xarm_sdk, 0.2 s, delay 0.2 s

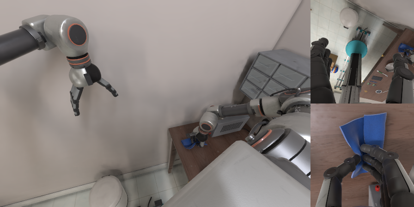R 343 -522 309, 10 -4 -99, 94 -31 11, 3, tips 0 -12 145, 23 6 146, 0 8 147, -23 6 146. L 554 -72 736, 0 0 -100, 0 -100 0, 126, tips 0 76 145, 23 -74 147, 0 -74 147, -23 -74 147. Base. Head -34 43. Camera 118 -47 1067, 60 -41 -68, -56 -83 0
right.set_servo_cartesian([342.5, -521.6, 308.9, 173.8, 0.2, 71.8])
right.set_gripper_position(20)
right.move_thumb(0.0, -12.2, 144.7)
right.move_index(23.0, 6.1, 146.4)
right.move_middle(0.0, 8.5, 146.9)
right.move_ring(-23.0, 5.9, 146.2)
left.set_servo_cartesian([553.9, -71.9, 735.7, -180.0, 0.0, 0.0])
left.set_gripper_position(850)
left.move_thumb(0.0, 75.7, 144.9)
left.move_index(23.0, -74.1, 146.5)
left.move_middle(0.0, -74.1, 146.5)
left.move_ring(-23.0, -74.1, 146.5)
base.move(0.0, 0.0, 0.0)
head.move(-34.4, 42.9)

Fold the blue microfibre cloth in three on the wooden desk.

right.set_servo_cartesian([371.3, -530.7, 302.8, 173.9, 0.1, 71.9])
right.set_gripper_position(0)
right.move_thumb(0.0, -12.2, 143.7)
right.move_index(23.0, 5.9, 146.4)
right.move_middle(0.0, 5.5, 145.8)
right.move_ring(-23.0, 5.4, 146.2)
left.set_servo_cartesian([554.1, -72.1, 735.5, -180.0, 0.0, 0.0])
